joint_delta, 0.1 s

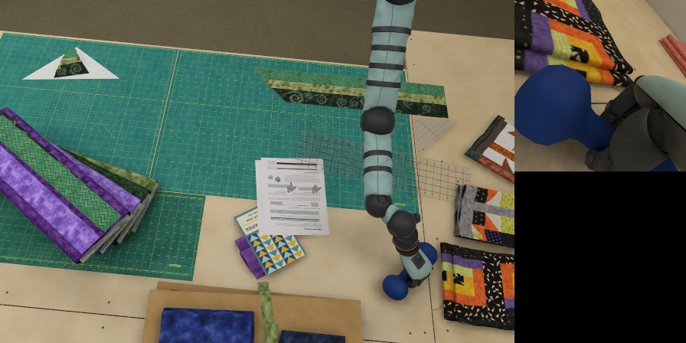R joints -1 40 49 -48 -53 0, 625 165 25, -1 0 -100, 65 76 -1, 8, tips 15 33 123, 21 58 126, 5 54 125, -12 59 122, -32 67 109. Torso joints 395. Base. Camera 1011 -327 1296, -47 0 -88, -9 100 4

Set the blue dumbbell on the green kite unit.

R501507522475484530492t505537481i498476489m500491495r501494498l500498499 T501 B500500500
